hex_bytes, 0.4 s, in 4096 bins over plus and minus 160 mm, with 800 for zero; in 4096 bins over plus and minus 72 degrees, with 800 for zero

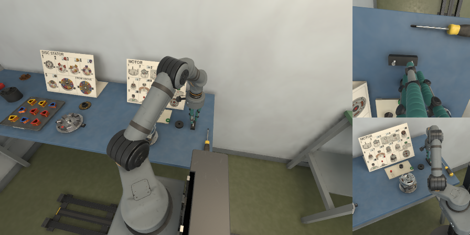R 101 737 618, 1 100 0, 59 -1 -81, 22. Base. Camera 816, 0 76 65, 100 0 0

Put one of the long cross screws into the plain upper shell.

80C7FB963800800800D3C800800800
